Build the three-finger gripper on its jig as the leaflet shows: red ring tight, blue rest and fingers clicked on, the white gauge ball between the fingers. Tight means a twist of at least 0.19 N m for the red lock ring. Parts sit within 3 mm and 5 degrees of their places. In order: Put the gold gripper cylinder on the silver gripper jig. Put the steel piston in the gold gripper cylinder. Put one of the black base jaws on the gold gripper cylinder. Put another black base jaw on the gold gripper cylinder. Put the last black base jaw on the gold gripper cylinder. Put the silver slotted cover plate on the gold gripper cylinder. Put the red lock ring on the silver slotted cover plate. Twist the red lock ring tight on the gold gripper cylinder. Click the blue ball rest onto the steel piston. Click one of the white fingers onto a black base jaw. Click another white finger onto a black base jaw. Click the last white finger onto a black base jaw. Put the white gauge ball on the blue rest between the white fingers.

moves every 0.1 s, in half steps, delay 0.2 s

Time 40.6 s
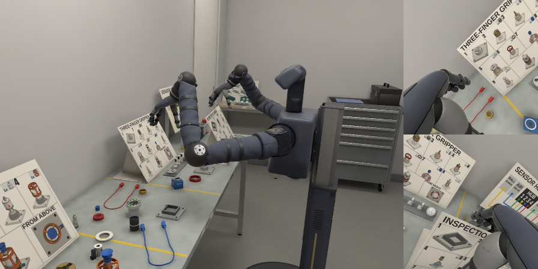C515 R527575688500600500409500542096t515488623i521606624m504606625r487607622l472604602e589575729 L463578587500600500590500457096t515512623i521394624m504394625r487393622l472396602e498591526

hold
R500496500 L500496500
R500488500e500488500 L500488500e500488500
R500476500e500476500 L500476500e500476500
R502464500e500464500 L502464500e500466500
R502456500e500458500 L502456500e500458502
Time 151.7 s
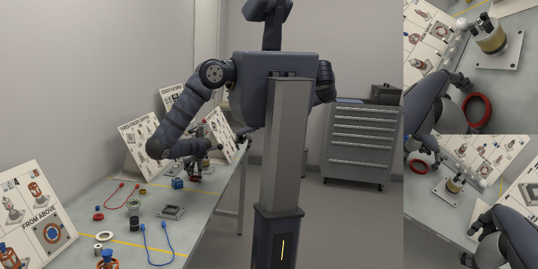C515 R557625654500600501405499530016t515525624i515569626m507543574r490540566l479539560e656549644 L495652618500600500548500412081t515502625i524405625m507405626r490460566l479461560e462587531

hold
Lt500493500i500508500m500508500
Lt500489500i500512500m500512500
Lt500489500i500512500m500512500
Lt500490500i500504500m500505500
Lt500497500i500505500m500505500
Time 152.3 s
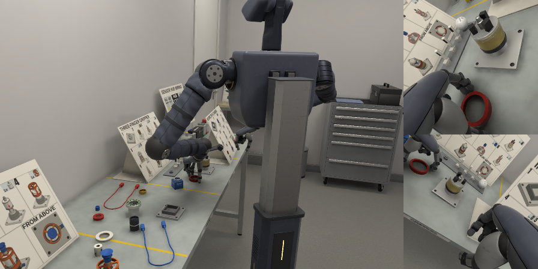C515 R557625654500600501405499530016t515525624i515569626m507543574r490540566l479539560e656549644 L495652618500600500548500412069t515496625i524412626m507412626r490460566l479461560e462587530

Lt500497500
Lt500499500i500502500m500502500
Lt501492499i499502500m500503499r500500498l500500498
Lt501486499i499505500m500505499r500500497l501500497
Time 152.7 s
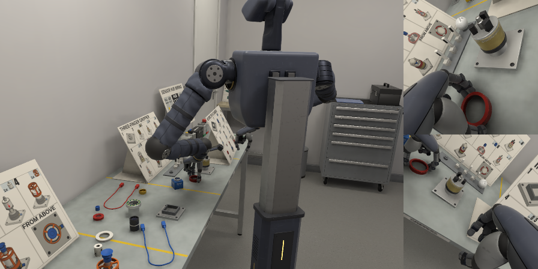C515 R557625654500600501405499530016t515525624i515569626m507543574r490540566l479539560e656549644 L495652618500600500548500412056t515490625i524419626m507419626r490460566l479461560e462587530

hold
L500498500t500485498i499509499m500508498r500500497l501499497
L500492502m500509498r500500497
L500484502l500500498
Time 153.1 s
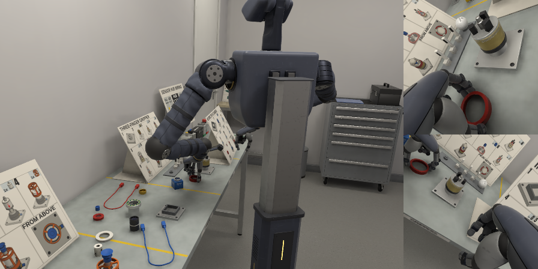C515 R557625654500600501405499530016t515525624i515569626m507543574r490540566l479539560e656549644 L495652618500600500548500412054t515487625i524418626m506419625r490460563l479461557e462587530

L500478500t501486498m500508499r500500497l500500498
L500472498t501487499i500507499m500507499l500500498e486490503
L500468498m500506499r500499497l500499498
L500474500t501488499i500506500l500499498
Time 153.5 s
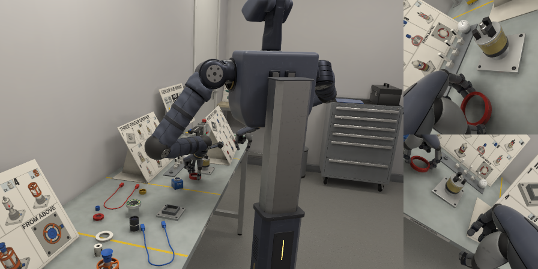C515 R557625654500600501405499530016t515525624i515569626m507543574r490540566l479539560e656549644 L495648618500600500548500412053t515488624i524419625m506420625r490460559l479460554e460586531

L500488502t501489499i499505500m500505499l500499498
L500496502r499499499
Lr499499499l500499499
hold
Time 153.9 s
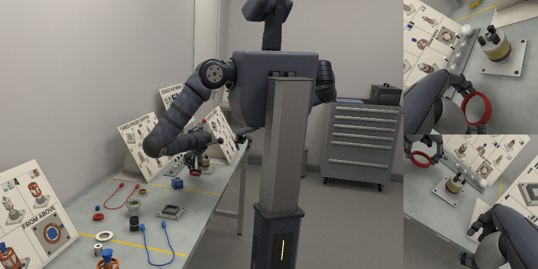C515 R557625654500600501405499530016t515525624i515569626m507543574r490540566l479539560e656549644 L495644618500600500548500412054t515489624i524419626m506420625r491459557l479459552e459585531

L500486502t500489499r500499499
L502462510
L509438527
L516422546
L523424568e517526576
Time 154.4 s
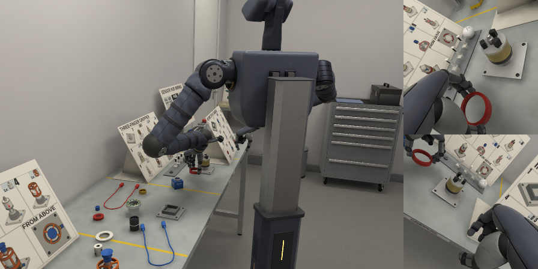C515 R557625654500600501405500530016t515525624i515569626m507543574r490540566l479539560e656549644 L495641619500600500548500412054t515489624i524419626m506420625r490458556l478458551e459585532

L531436589501500498500e531532599
L534456594e542530601
L532478585500500500500e543522588
L527498565e535512565
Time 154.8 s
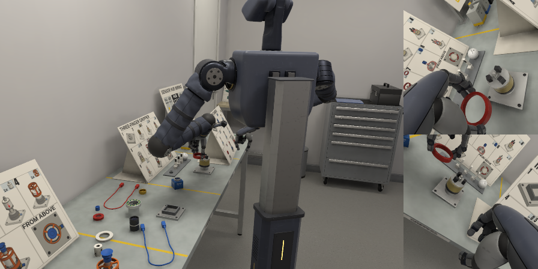C515 R557625654500600501405500530016t515525624i515569626m507543574r490540566l479539560e656549644 L500625633500600500548500412054t515488624i524419626m506420625r490458556l478458551e463591547

L518516545
L509520527
hold
hold
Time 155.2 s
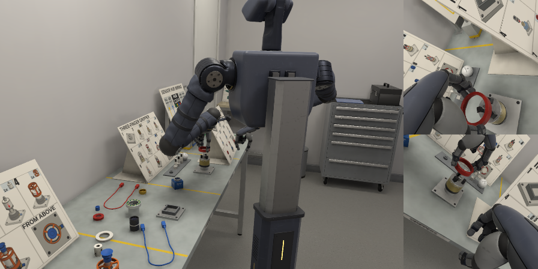C515 R557625654500600501405499531016t515525624i515569626m507543574r490540566l479539560e656549644 L506624648500600500548500412054t515488624i524419626m506420625r490458556l478458551e471594562

hold
L500514500502500500500
L500528502
L500532500
